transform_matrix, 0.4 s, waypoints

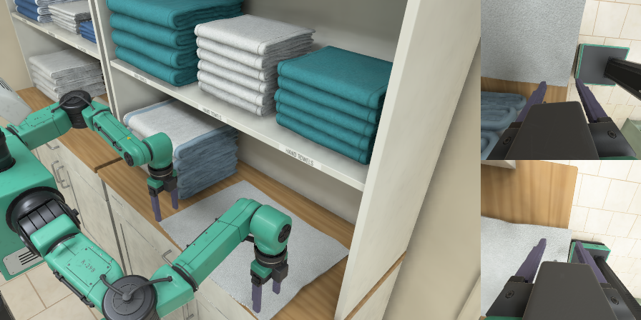R 396 -508 59, 0 0 -100, -100 -4 0, 60. L 403 -89 58, 0 0 -100, -98 -17 0, 60. Camera -37 -865 810, 58 60 -55, 72 -69 0
right matrix: 0.039 -0.999 -0.001 0.396 -0.999 -0.039 0.005 -0.508 -0.005 0.001 -1.000 0.059; gripper: 0.060
left matrix: 0.173 -0.985 0.001 0.403 -0.985 -0.173 -0.004 -0.089 0.004 -0.001 -1.000 0.058; gripper: 0.060

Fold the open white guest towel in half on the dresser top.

right matrix: 0.008 -0.991 -0.133 0.397 -1.000 -0.009 0.002 -0.506 -0.003 0.133 -0.991 0.023
left matrix: -0.015 -0.991 -0.134 0.409 -1.000 0.015 0.001 -0.091 0.001 0.134 -0.991 0.023
